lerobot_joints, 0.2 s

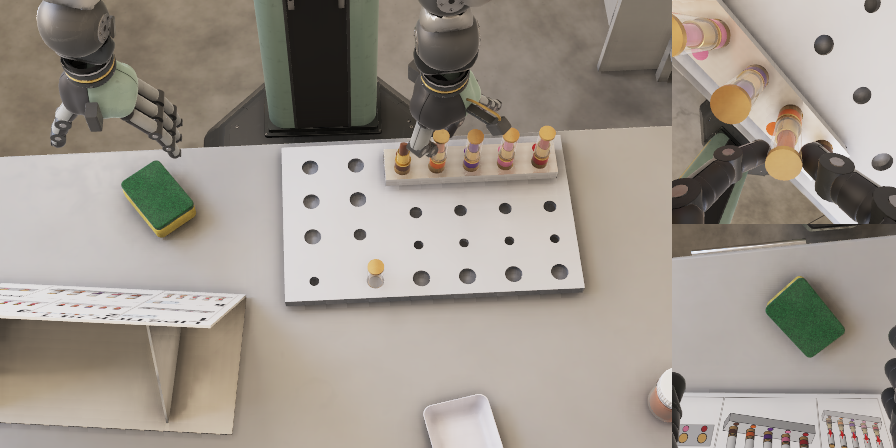R joints -34 142 36 124 -57 27 73, 451 -251 1076, 0 0 -100, 0 100 0, 126, tips 0 -75 145, 23 74 147, 0 74 147, -23 74 147. L joints 120 34 -120 124 -69 16 -48, 426 169 1005, -4 4 -100, 71 -70 -5, 17, tips 0 19 145, 23 -88 141, 0 -16 147, -23 -92 138. Torso joints 764. Base. Camera 1197 31 2255, -46 0 -89, 3 100 -2
{"right_j1.pos": -33.7, "right_j2.pos": 141.9, "right_j3.pos": 35.9, "right_j4.pos": 123.7, "right_j5.pos": -56.6, "right_j6.pos": 27.4, "right_j7.pos": 73.1, "right_grip.pos": 100, "right_thumb_x.pos": 0.0, "right_thumb_y.pos": -75.3, "right_thumb_z.pos": 145.1, "right_index_x.pos": 23.0, "right_index_y.pos": 73.6, "right_index_z.pos": 146.7, "right_middle_x.pos": 0.0, "right_middle_y.pos": 73.6, "right_middle_z.pos": 146.7, "right_ring_x.pos": -23.0, "right_ring_y.pos": 73.6, "right_ring_z.pos": 146.7, "left_j1.pos": 120.2, "left_j2.pos": 34.2, "left_j3.pos": -120.2, "left_j4.pos": 124.4, "left_j5.pos": -68.5, "left_j6.pos": 15.5, "left_j7.pos": -48.4, "left_grip.pos": 14, "left_thumb_x.pos": 0.0, "left_thumb_y.pos": 18.9, "left_thumb_z.pos": 144.7, "left_index_x.pos": 23.0, "left_index_y.pos": -87.7, "left_index_z.pos": 140.8, "left_middle_x.pos": 0.0, "left_middle_y.pos": -16.0, "left_middle_z.pos": 146.6, "left_ring_x.pos": -23.0, "left_ring_y.pos": -92.1, "left_ring_z.pos": 137.9, "t1.pos": 763.9, "forward.pos": 0.0, "left.pos": 0.0, "turn_left.pos": 0.0}

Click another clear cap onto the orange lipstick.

{"right_j1.pos": -33.6, "right_j2.pos": 141.9, "right_j3.pos": 35.9, "right_j4.pos": 123.8, "right_j5.pos": -56.7, "right_j6.pos": 27.4, "right_j7.pos": 73.1, "right_grip.pos": 100, "right_thumb_x.pos": 0.0, "right_thumb_y.pos": -75.3, "right_thumb_z.pos": 145.1, "right_index_x.pos": 23.0, "right_index_y.pos": 73.6, "right_index_z.pos": 146.8, "right_middle_x.pos": 0.0, "right_middle_y.pos": 73.6, "right_middle_z.pos": 146.8, "right_ring_x.pos": -23.0, "right_ring_y.pos": 73.6, "right_ring_z.pos": 146.8, "left_j1.pos": 120.5, "left_j2.pos": 34.2, "left_j3.pos": -120.0, "left_j4.pos": 124.3, "left_j5.pos": -68.7, "left_j6.pos": 15.9, "left_j7.pos": -48.5, "left_grip.pos": 2, "left_thumb_x.pos": 0.0, "left_thumb_y.pos": 14.8, "left_thumb_z.pos": 143.6, "left_index_x.pos": 23.0, "left_index_y.pos": -92.8, "left_index_z.pos": 136.9, "left_middle_x.pos": 0.0, "left_middle_y.pos": -9.0, "left_middle_z.pos": 144.4, "left_ring_x.pos": -23.0, "left_ring_y.pos": -93.0, "left_ring_z.pos": 137.5, "t1.pos": 764.0, "forward.pos": 0.0, "left.pos": 0.0, "turn_left.pos": 0.0}
